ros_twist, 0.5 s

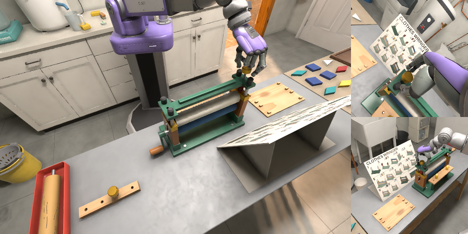R 522 474 268, 0 -1 -100, 79 61 -1, 47, tips 15 17 122, 24 78 123, 7 78 123, -8 32 78, -18 32 70. Base. Camera 991 240 586, -65 -4 -76, 2 100 -7

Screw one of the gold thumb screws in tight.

twist: {linear: {x: 0.000, y: 0.000, z: 0.001}, angular: {x: 0.00, y: 0.01, z: 1.26}}
gripper: {position: 0.047}
thumb: {thumb_x: 0.000, thumb_y: 0.000, thumb_z: 0.000}
index: {index_x: 0.000, index_y: 0.000, index_z: 0.000}
middle: {middle_x: 0.000, middle_y: 0.000, middle_z: 0.000}
ring: {ring_x: 0.000, ring_y: 0.000, ring_z: 0.000}
little: {little_x: 0.000, little_y: 0.000, little_z: 0.000}
cmd_vel: {linear: {x: 0.000, y: 0.000}, angular: {z: 0.000}}
